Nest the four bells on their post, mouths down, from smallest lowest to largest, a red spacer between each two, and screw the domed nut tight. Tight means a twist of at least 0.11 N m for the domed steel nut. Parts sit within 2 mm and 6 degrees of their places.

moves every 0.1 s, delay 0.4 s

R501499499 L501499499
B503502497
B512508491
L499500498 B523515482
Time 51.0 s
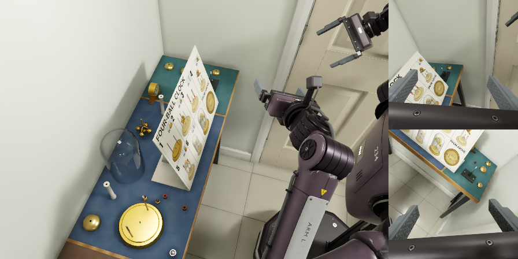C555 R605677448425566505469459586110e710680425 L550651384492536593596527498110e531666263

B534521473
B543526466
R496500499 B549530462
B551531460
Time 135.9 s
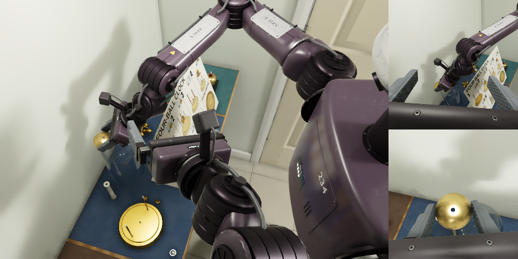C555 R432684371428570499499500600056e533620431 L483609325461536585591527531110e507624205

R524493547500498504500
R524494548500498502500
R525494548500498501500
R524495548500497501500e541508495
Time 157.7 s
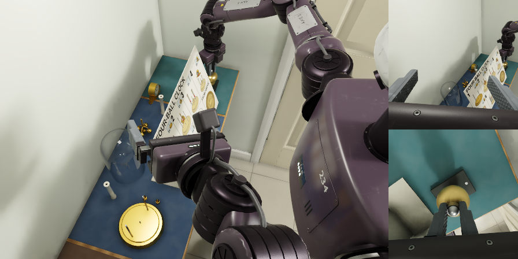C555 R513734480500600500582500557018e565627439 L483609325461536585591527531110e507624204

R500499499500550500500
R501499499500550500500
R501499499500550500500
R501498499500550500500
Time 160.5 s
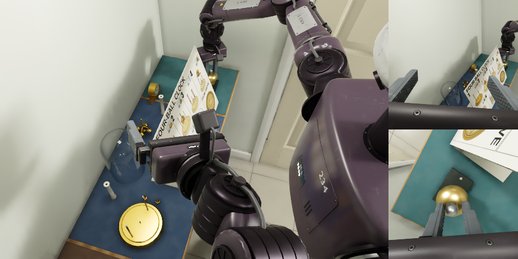C555 R513734479500600500416500446027e565628439 L483609325461536585591527531110e507624204

R501498498500447501500
R501498499501447500500
R502499499501447500500
R502499499500447500500
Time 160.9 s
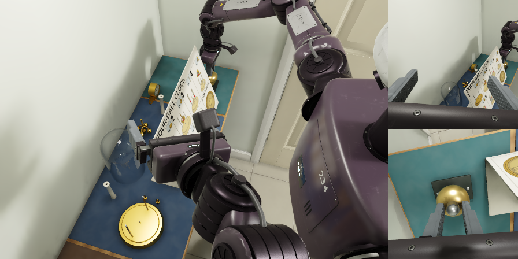C555 R513734480500600499481499402027e565628439 L483609325461536585591527531110e507624204

R501498499500447500500
R501498499500447500500
R501498499500447500500
R501499499500447500500
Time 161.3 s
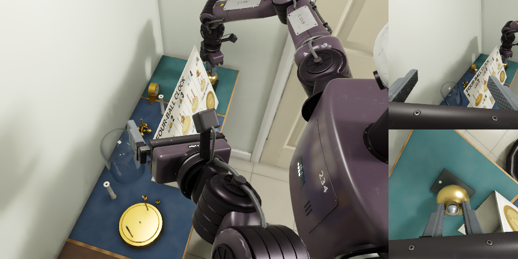C555 R514734480500600500559500419027e565628439 L483609325461536585591527531110e507624204

R501499499500447501500
R501498499500447501500
R501498499500447500500
R501499499500447500500
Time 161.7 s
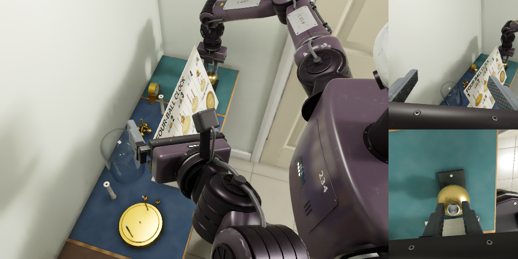C555 R513734480500600500599500488027e565628439 L483609325461536585591527531110e507624204

R501499498500447500500
R501498498500447501500
R501498499500447501500
R502498499500451500500
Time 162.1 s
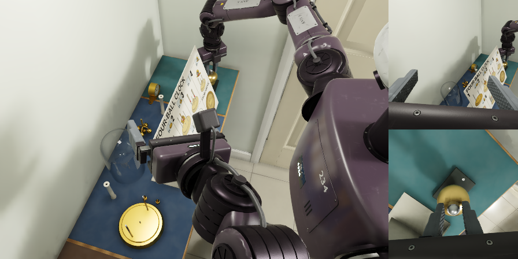C555 R513734480500600499570500571027e565628439 L483609325461536585591527531110e507624204

R502499499500470500500
R501499499500490500500
hold
hold
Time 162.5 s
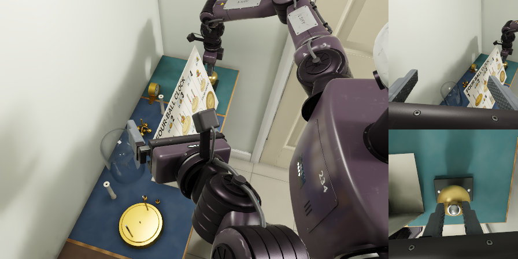C555 R513733480500600499503501600027e565627439 L483609325461536585591527531110e507624204

R501499499500502500482
R501499499500504500500
R501499498501507500500
R501500498501512500500
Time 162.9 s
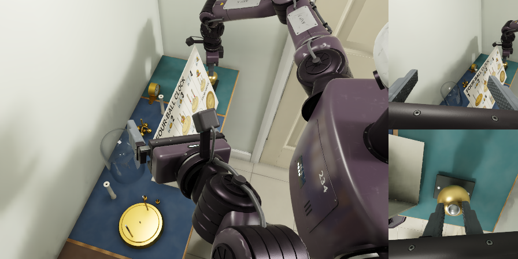C555 R513733480500600499499501600027e565628439 L483609325461536585591527531110e507624204

R501499499500527501500
R501499499500542501500
R501499498500549500500
R501499498500550500500
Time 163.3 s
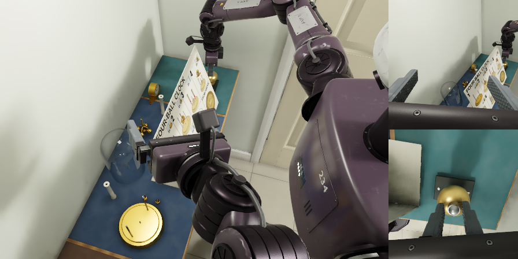C555 R513734480500600500517500599019e565628439 L483609325461536585591527531110e507624204

R501499498500550500500
R501499498500550500500
R501499498500551500500
R501499498500550500500
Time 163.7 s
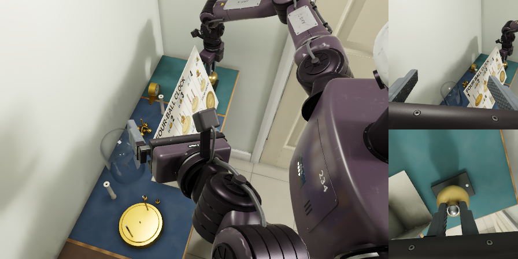C555 R513734480500600500573500569019e565628439 L483609325461536585591527531110e507624204

R501499498500550500500
R501499497500550500500
R501499497500550500500
R501499498500550500500
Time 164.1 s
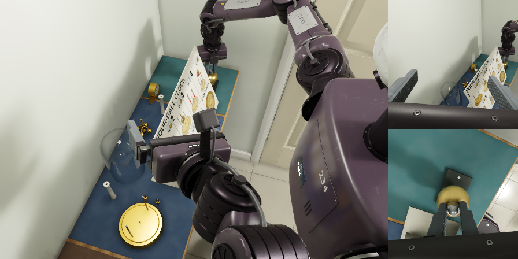C555 R513734480500600500599500489019e565628439 L483609325461536585591527531110e507624204

R501499498500550500500
R500499498500550500500
R500499498500550500500
R500499498500550501500
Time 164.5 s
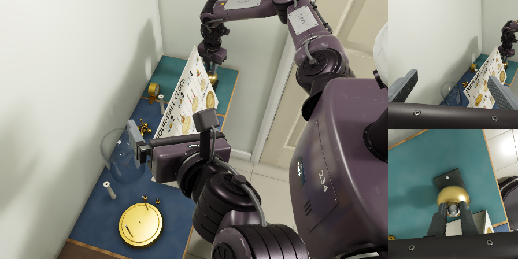C555 R514734480500600500570500429019e565628439 L483609325461536585591527531110e507624204

R500499498500550501500
R500499498500550500500
R500499499500550500500
R500499499500550500500
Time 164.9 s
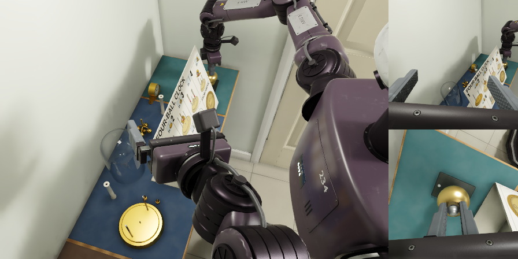C555 R514734480500600500501500400019e565628439 L483609325461536585591527531110e507624204

R500499499500550501500
R500499499500550501500
R500499499500550500500
R500499499500547500500
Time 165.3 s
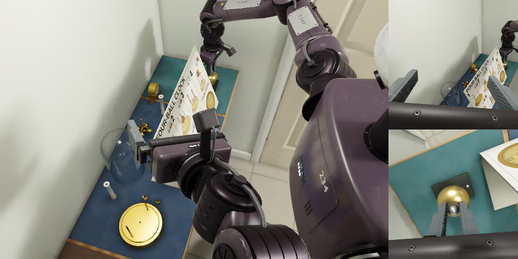C555 R514734480501600500431500428019e565628439 L483609325461536585591527531110e507624204

R500499499500529500500
R500499499501510500500
hold
hold
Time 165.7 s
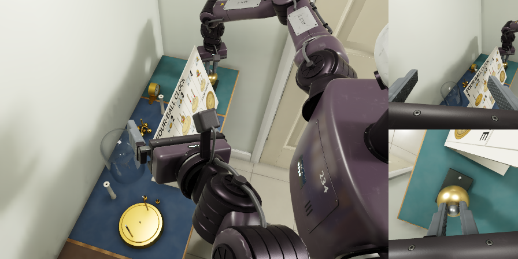C555 R513734479500600499400500499019e565628439 L483609325461536585591527531110e507624204

R500499499500498501514
R500499499500496501508
R500499499500493500500
R500499499500486500500
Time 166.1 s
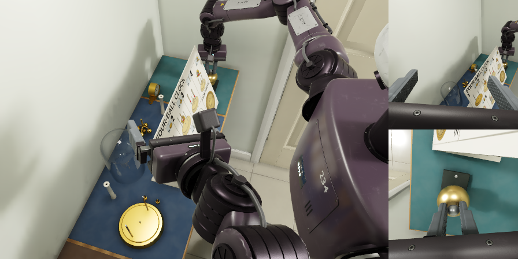C555 R513734479501600500400501503019e565628439 L483609325461536585591527531110e507624204

R501499499500470500500
R502498499500455500500
R503498499500449500500
R503498499500448501500
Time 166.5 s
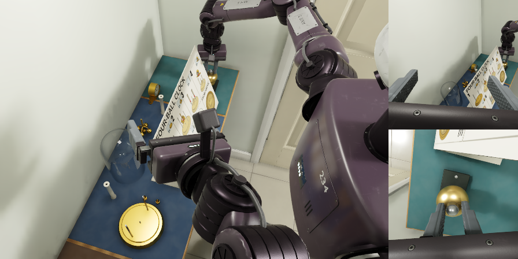C555 R513734479500600500400500491033e565628439 L483609325461536585591527531110e507624204

R502499499500448501500
R501499499500447500500
R500499499501447500500
R500499498501448500500
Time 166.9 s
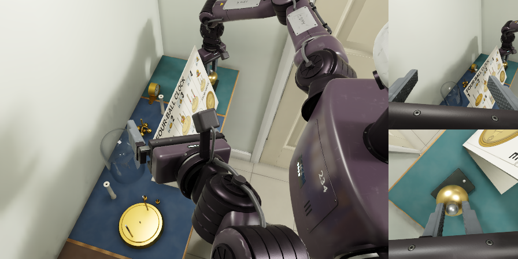C555 R513734480500600500432500427027e565628439 L483609325461536585591527531110e507624204

R502499498500448500500
R502499499500447500500
R501499499500447500500
R501499499500448500500
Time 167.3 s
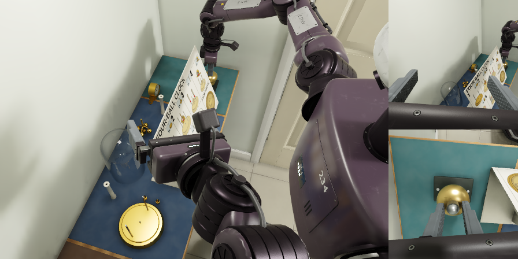C555 R513734480500600500506500400027e565628439 L483609325461536585591527531110e507624204

R501499499500448500500
R502499498500448500500
R502499498500448501500
R502499499500447501500
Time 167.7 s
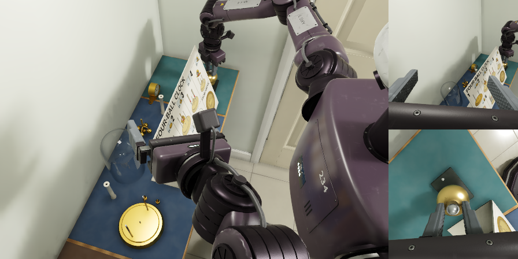C555 R513734480500600500577500436027e565628439 L483609325461536585591527531110e507624204

R501498499500447500500
R501498499500447500500
R501499499500448501500
R501499499500448501500
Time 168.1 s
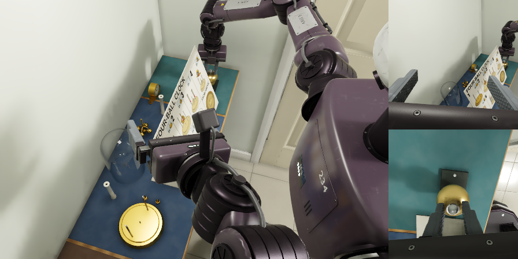C555 R514734480500600500599500511027e565628439 L483609325461536585591527531110e507624204

R502499498500447500500
R502499498501451500500
R501499499500470500500
R501499500500490500500
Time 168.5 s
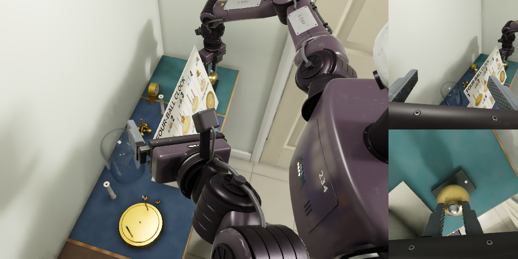C555 R513734480500600499561501580027e565628439 L483609325461536585591527531110e507624204

R501499499
hold
R502499498500501500482
R501499499500502500500
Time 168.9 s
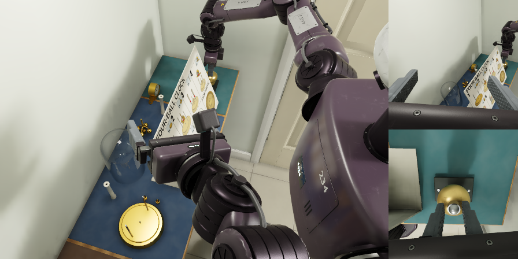C555 R513734480500600500517500599027e565628439 L483609325461536585591527531110e507624204

R501499499500503500500
R501499499500507500500
R501499498500513500500
R501499498500529500500
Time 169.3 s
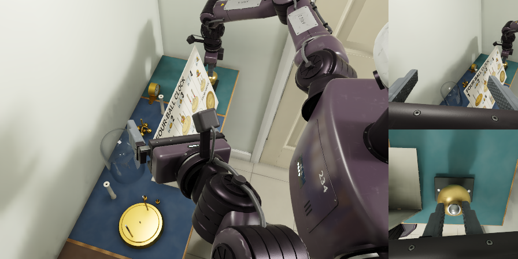C555 R513734480500600500519500598025e565628439 L483609325461536585591527531110e507624204

R501498498500544500500
R501498498500551500500
R501498498500553500500
R501498499500553500500
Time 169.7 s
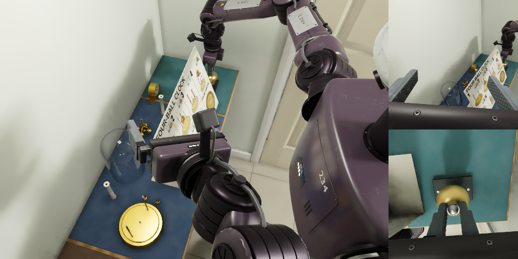C555 R513734480500600500543500590019e565628439 L483609325461536585591527531110e507624204

R501498499500552500500
R501498499501553500500
R501498499501553500500
R502498499500553500500
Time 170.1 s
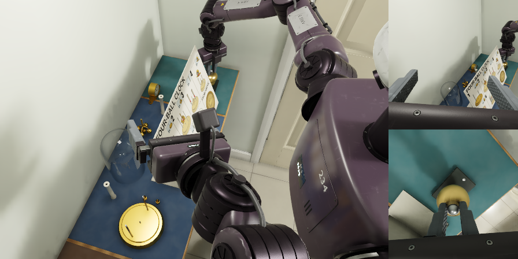C555 R513734480500600499595500533019e565628439 L483609325461536585591527531110e507624204

R502498499500553500500
R502498499500553500500
R502499498500552500500
R502499498500552500500
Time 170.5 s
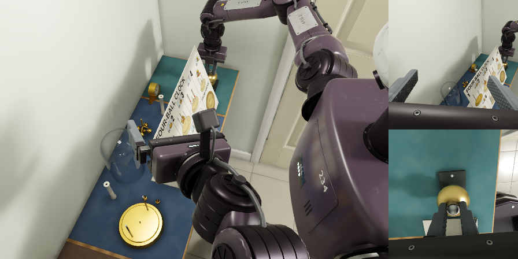C555 R513734480500600500589500454019e565628439 L483609325461536585591527531110e507624204

R502499498500553500500
R502499498500553500500
R502499498500553500500
R502499498500553500500
